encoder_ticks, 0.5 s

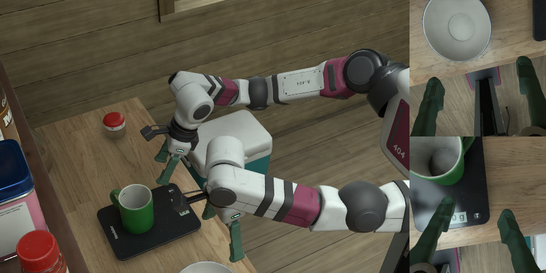R joints 34 48 88 -141 100 -155, 527 -368 1031, 37 -13 -92, -35 -94 0, 61. L joints 89 -8 27 -164 108 -149, 521 -82 1105, 0 0 -100, 0 -100 0, 100. Torso joints 824. Camera 848 471 1962, -34 -65 -68, -89 46 0
2436,2595,3044,446,3190,290,61,3066,1956,2351,185,3277,357,100,824

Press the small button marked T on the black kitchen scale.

2342,2582,3059,426,3094,285,0,3062,1956,2359,183,3282,358,100,824
